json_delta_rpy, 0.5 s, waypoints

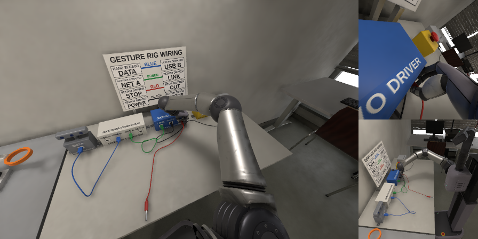R 558 -322 47, -1 0 -100, -7 -100 0, 8, tips 9 30 103, 19 51 104, 4 50 104, -8 36 47. Base. Camera 118 -44 558, 63 -37 -69, -51 -86 0

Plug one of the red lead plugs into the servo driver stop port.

{"arm": {"position": {"x": 12.9, "y": 0.6, "z": 1.1}, "rotation": {"roll": 0.0, "pitch": -0.6, "yaw": 0.2}, "grip": 0.00, "thumb": {"thumb_x": 6.9, "thumb_y": 23.0, "thumb_z": -9.9}, "index": {"index_x": -1.2, "index_y": -10.0, "index_z": -3.7}, "middle": {"middle_x": 0.0, "middle_y": -11.0, "middle_z": -5.0}, "ring": {"ring_x": 0.0, "ring_y": 0.1, "ring_z": 0.0}}, "base": {"forward": 0.1, "left": 0.0, "turn_left": 0.0}}
